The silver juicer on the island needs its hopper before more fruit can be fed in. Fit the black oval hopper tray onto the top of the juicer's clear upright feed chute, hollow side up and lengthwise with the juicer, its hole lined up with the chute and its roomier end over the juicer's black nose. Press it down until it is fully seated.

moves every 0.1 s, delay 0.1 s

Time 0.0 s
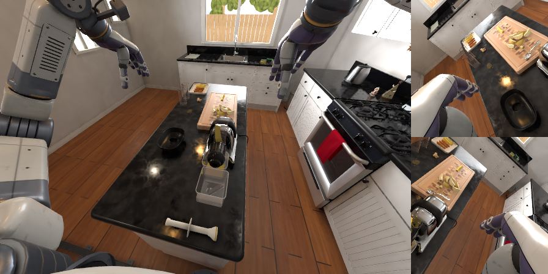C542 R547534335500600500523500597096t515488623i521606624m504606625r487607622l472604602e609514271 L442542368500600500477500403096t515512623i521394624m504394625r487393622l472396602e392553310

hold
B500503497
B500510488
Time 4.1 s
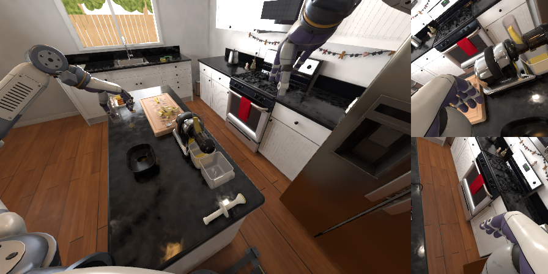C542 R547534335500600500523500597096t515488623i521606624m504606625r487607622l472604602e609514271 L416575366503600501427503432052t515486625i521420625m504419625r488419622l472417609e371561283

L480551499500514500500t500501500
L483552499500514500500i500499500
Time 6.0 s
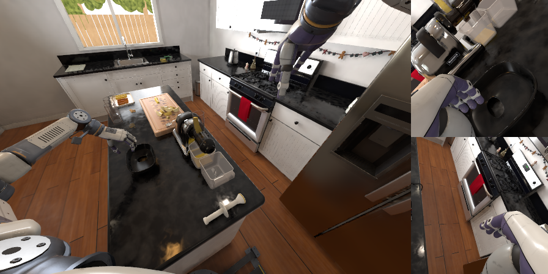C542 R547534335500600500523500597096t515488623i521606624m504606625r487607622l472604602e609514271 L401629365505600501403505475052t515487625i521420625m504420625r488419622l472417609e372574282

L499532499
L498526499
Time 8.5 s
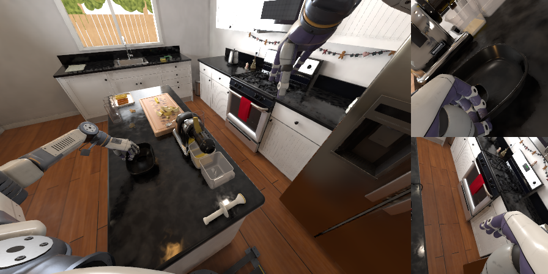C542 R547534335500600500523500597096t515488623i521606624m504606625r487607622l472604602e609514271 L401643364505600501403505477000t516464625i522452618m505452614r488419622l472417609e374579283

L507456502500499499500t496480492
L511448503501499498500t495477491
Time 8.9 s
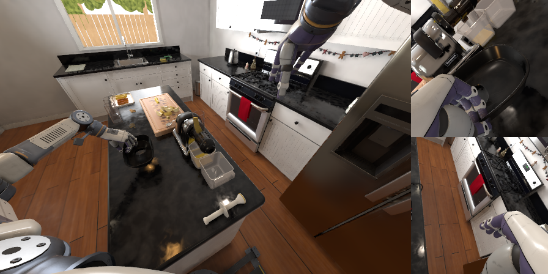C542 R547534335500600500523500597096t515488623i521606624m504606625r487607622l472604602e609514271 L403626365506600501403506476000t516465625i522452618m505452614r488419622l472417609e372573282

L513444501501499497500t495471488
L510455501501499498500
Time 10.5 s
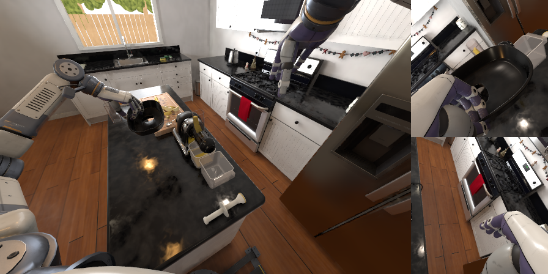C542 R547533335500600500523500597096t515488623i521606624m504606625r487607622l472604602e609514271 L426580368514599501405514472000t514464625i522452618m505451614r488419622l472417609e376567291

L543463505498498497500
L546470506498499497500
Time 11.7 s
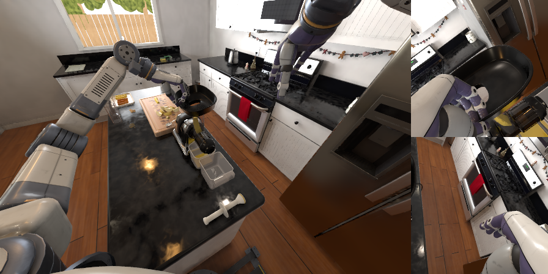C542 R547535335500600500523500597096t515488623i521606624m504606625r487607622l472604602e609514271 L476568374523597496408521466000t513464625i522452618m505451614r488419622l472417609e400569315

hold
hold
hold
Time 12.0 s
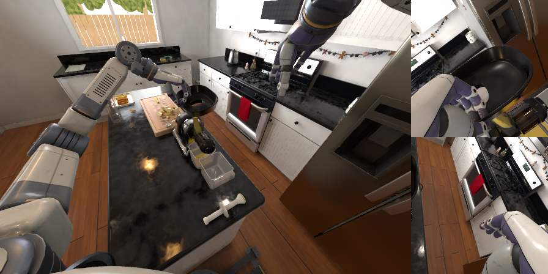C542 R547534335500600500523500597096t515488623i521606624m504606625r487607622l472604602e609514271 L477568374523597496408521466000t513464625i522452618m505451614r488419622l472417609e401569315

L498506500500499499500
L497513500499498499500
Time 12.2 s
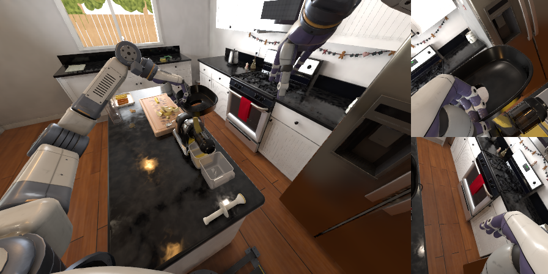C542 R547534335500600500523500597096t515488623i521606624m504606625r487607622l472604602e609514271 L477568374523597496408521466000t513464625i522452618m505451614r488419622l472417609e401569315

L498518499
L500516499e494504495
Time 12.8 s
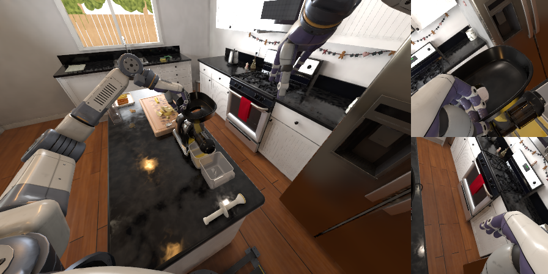C542 R547534335500600500523500597096t515488623i521606624m504606625r487607622l472604602e609514271 L476576374524597496409521464000t513464625i522452618m505451614r488419622l472417609e398572313

L504501503
L505500502500500501500
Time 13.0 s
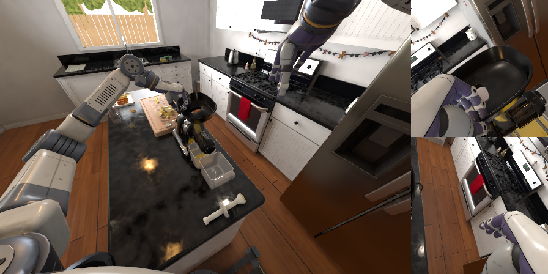C542 R547534335500600500523500597096t515488623i521606624m504606625r487607622l472604602e609514271 L476576375524597496409521464000t513464625i522452618m505451614r488419622l472417609e398572313

L504499502499500503500
L504498502497500506500
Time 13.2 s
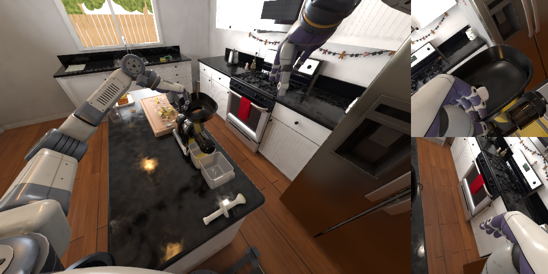C542 R547534335500600500523500597096t515488623i521606624m504606625r487607622l472604602e609514271 L477576375523597496409520464000t513464625i522452618m505451614r488419622l472417609e399572313

L505498503496500508500
L505499503496500509500
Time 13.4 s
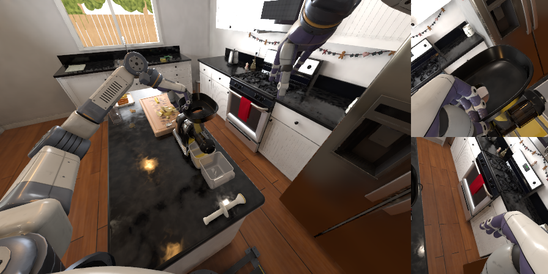C542 R547534335500600500523500597096t515488623i521606624m504606625r487607622l472604602e609514271 L478576375519598493408515464000t513464625i522452617m505451614r488419622l472417609e401571315

L503500502496500508500
L502501501496500507500
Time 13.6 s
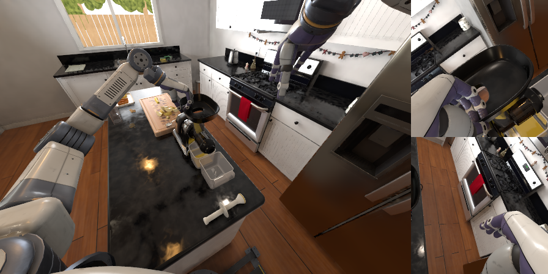C542 R547534335500600500523500597096t515488623i521606624m504606625r487607622l472604602e609514271 L478576376513599491407508464000t513464625i522452617m505451614r488419622l472417609e404569317

L501503500497500505500
L500506500
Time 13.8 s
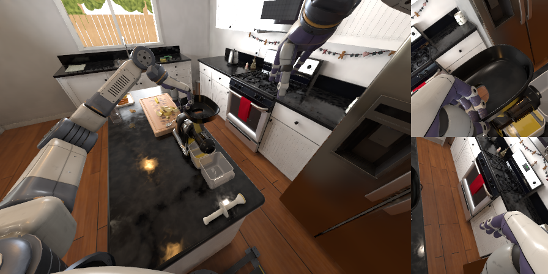C542 R547534335500600500523500597096t515488623i521606624m504606625r487607622l472604602e609514271 L479576376508599488407503464000t513464625i522452617m505451614r488419622l472417609e406567319

L500507500500500501500
L500507500500500501500
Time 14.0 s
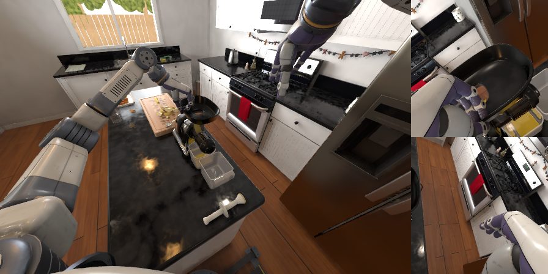C542 R547534335500600500523500597096t515488623i521606624m504606625r487607622l472604602e609514271 L479578376507599487407502464000t513464625i522452617m505451614r488419622l472417609e406567319

L499506500
L499505501
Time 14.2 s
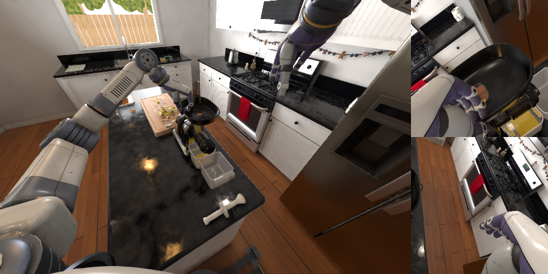C542 R547534335500600500523500597096t515488623i521606624m504606625r487607622l472604602e609514271 L479579376506599487407501464000t513464625i522452617m505451614r488419622l472417609e407567319

L499505501t496489495
Lt497483493
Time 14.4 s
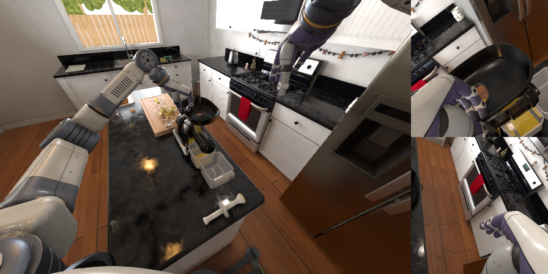C542 R547534335500600500523500597096t515488623i521606624m504606625r487607622l472604602e609514272 L479579376506599487407501464000t513464625i522452617m505451614r488419622l472417609e406568319

Lt498480492
Lt499474490
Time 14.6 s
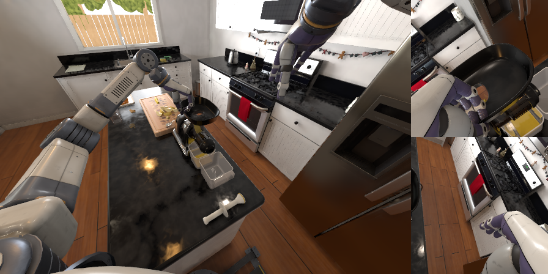C542 R547534335500600500523500597096t515488623i521606624m504606625r487607622l472604602e609514272 L479579376506599487407501464000t513465625i522453617m505451613r488420622l472417609e406568319

Lt499472489
L498503500
L498501500
L498499500t497489497
L499498500t499482494
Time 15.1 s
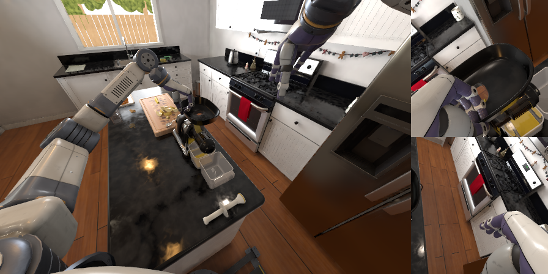C542 R547534335500600500523500597096t515488623i521606624m504606625r487607622l472604602e609514271 L479579376506599487407501464000t513464625i522452617m505451613r488419622l472417609e407567319

L499497500t500476491
Lt501473490
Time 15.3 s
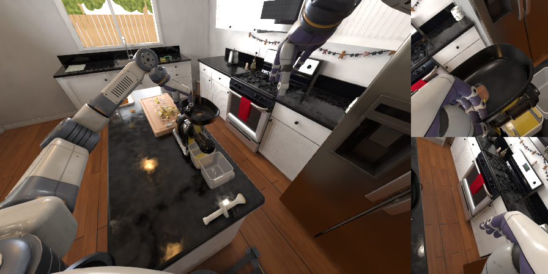C542 R547534335500600500523500597096t515488623i521606624m504606625r487607622l472604602e609514271 L479579376506599487407501464000t513465625i522453617m505451614r488419622l472417609e407567319

Lt501472489
hold
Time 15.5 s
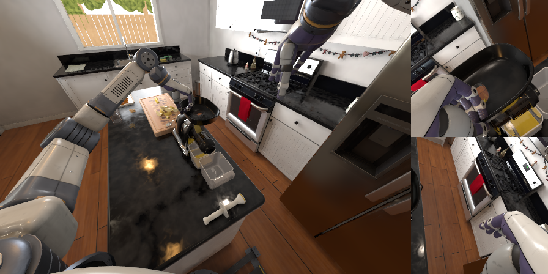C542 R547534335500600500523500597096t515488623i521606624m504606625r487607622l472604602e609514271 L479578376506599487407501464000t513464625i522453617m505451614r488419622l472417609e407567319

L499498500
hold
L499497500
L498496500
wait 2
L499497501t499496499i499504498m500505498
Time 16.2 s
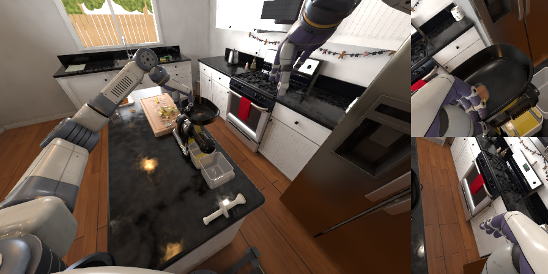C542 R547534335500600500523500597096t515488623i521606624m504606625r487607622l472604602e609514271 L479578376506599487407501464000t513464625i522452617m505450614r488419622l472417609e407567319

L499498501t500501500i500501500m500501500
Lt500502500i500498500m500498500r500498500l500498500
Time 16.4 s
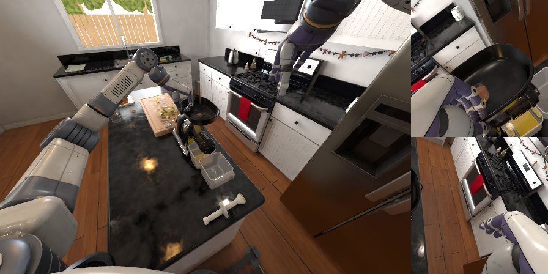C542 R547534335500600500523500597096t515488623i521606624m504606625r487607622l472604602e609514271 L479578376506599487407501464000t513465626i522452618m506451615r488419622l472417609e407567319

L499497500t500503499i501496500m500496500r500495500l500495500
L499491499t500514499i502486504m500486505r500489500l501493500
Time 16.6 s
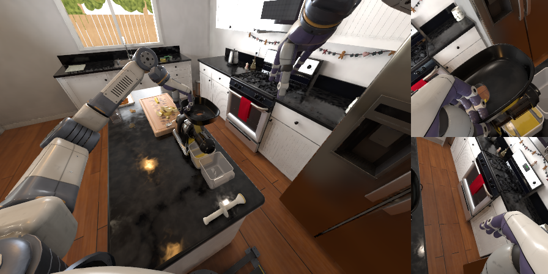C542 R547534335500600500523500597096t515488623i521606624m504606625r487607622l472604602e609514271 L479578376506599487407501463001t513466626i522450618m506450615r488418622l472416609e407567319

L499483499t501525499i501472508m500475509r500483500l500486496
L497472497t502521499i500473506m499478507r500487500l500490496
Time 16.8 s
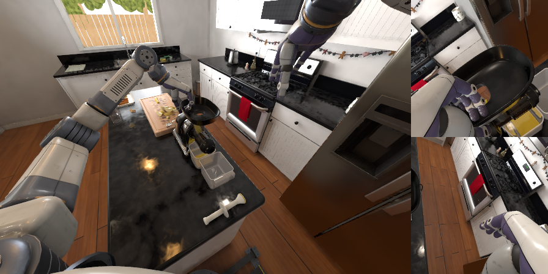C542 R547534335500600500523500597096t515488623i521606624m504606625r487607622l472604602e609514271 L479576376506599487407501463017t513473625i524442621m506442618r488411622l473410609e407567319

L493467493i498482503m498482505r500494500
L483469480t501503499i498493500r500502500l500501500
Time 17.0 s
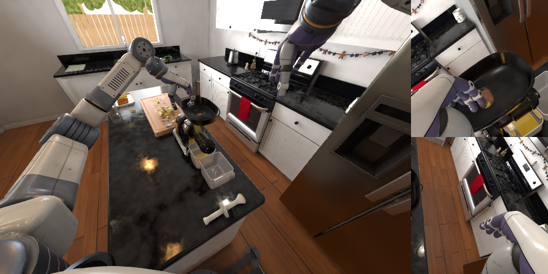C542 R547534335500600500523500597096t515488623i521606624m504606625r487607622l472604602e609514271 L478570375506599487407501464049t514488624i524423625m505425623r487402622l473404606e408564320

L473477467i498497500m499494502r500506500l500503501
L467484457i499498500r500509500l499504502e462498476
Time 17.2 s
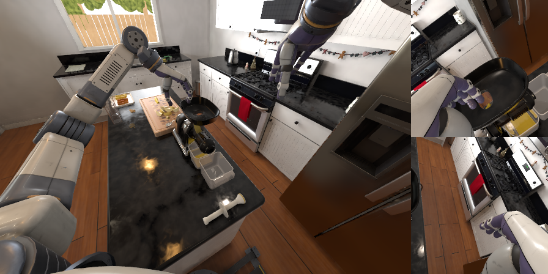C542 R547535335500600500523500597096t515488623i521606624m504606625r487607622l472604602e608514271 L474564371506599487407501464055t515490624i522419625m504419625r487403622l473407608e406562319

L468487455r500509500
L473490460t500500501m500499500r500509500l499502500
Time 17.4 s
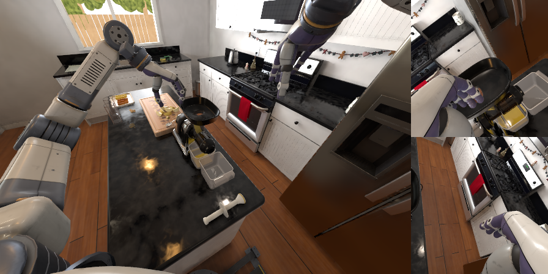C542 R547534335500600500523500597096t515488623i521606624m504606625r487607622l472604602e609514271 L468561362506599488407501463057t515489624i521418625m504418625r488409622l473410609e399562315

L480494469
L489498483
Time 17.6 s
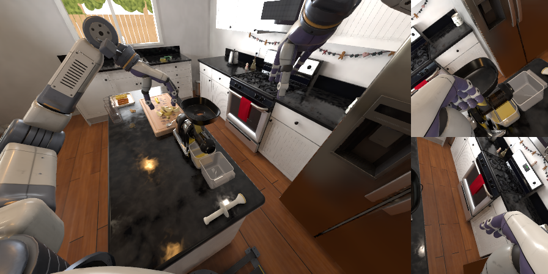C542 R547534335500600500523500597096t515488623i521606624m504606625r487607622l472604602e609514272 L463559355506599488407501463057t515490624i521418625m504417625r488414622l472411609e392561310

L496499494l500503500
L500500500
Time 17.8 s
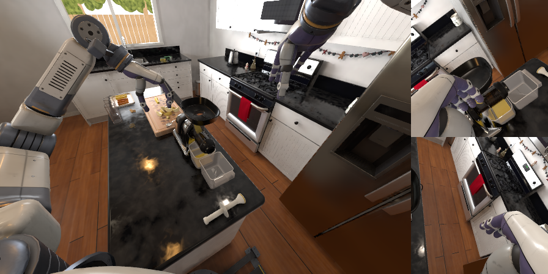C542 R547534335500600500523500597096t515488623i521606624m504606625r487607622l472604602e609514272 L461559352506599488407501463057t515490625i521418625m504417625r488416622l472412609e389561307

hold
hold
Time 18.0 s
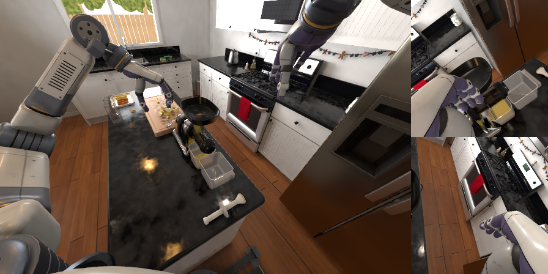C542 R547535335500600500523500597096t515488623i521606624m504606625r487607622l472604602e609514271 L461559352506599487407501464057t515490625i521418625m504417625r488416622l472415609e388561307

hold
hold
hold
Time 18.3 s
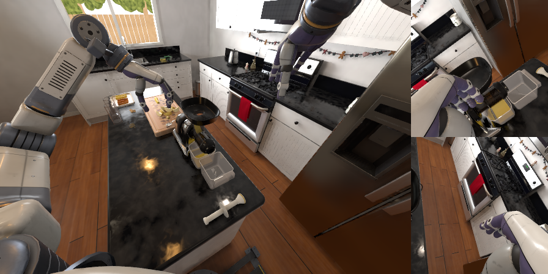C542 R547535335500600500523500597096t515488623i521606624m504606625r487607622l472604602e609514271 L461559352506599487407501464057t515490625i521418625m504417625r488416622l472415609e389561307

hold
hold
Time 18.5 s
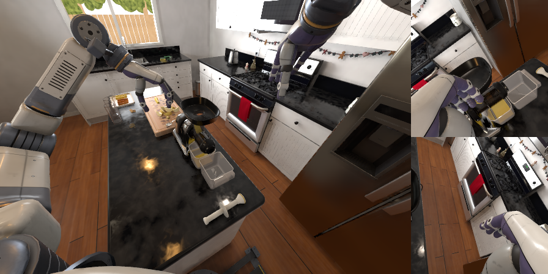C542 R547534335500600500523500597096t515488623i521606624m504606625r487607622l472604602e609514271 L461559352506599487407501464057t515490625i521418625m504417625r488416622l472415609e389561307

hold
hold
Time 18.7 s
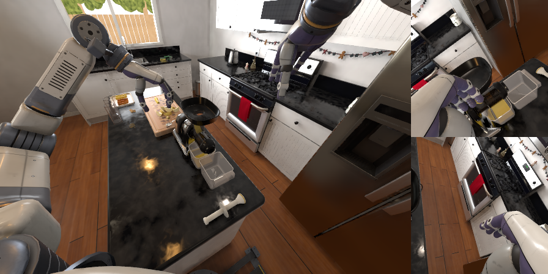C542 R547535335500600500523500597096t515488623i521606624m504606625r487607622l472604602e609514271 L461559352506599487407501464057t515490625i521418625m504417625r488416622l472415609e389561307

hold
hold
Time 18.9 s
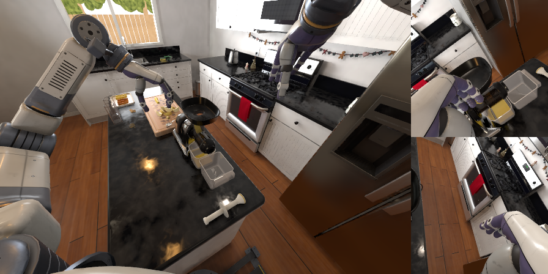C542 R547535335500600500523500597096t515488623i521606624m504606625r487607622l472604602e609514271 L461559352506599487407501464057t515490625i521418625m504417625r488416622l472415609e389561307

done
